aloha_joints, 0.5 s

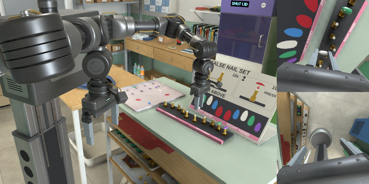R joints 103 20 -90 138 -84 12 -152, 362 -135 1097, 0 0 -100, 0 -100 0, 110. L joints 88 59 -107 93 -71 -2 -69, 483 469 936, 0 0 -100, -24 -97 0, 30. Torso joints 830. Base. Camera 754 -617 1489, -45 80 -40, 87 49 -1
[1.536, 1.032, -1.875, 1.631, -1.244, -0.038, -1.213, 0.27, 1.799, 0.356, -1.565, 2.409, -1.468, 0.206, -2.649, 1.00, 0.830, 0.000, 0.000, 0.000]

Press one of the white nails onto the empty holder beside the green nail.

[1.524, 0.788, -1.877, 1.315, -1.233, 0.047, -1.399, 0.22, 1.799, 0.356, -1.564, 2.409, -1.467, 0.207, -2.648, 1.00, 0.830, 0.000, 0.000, 0.000]
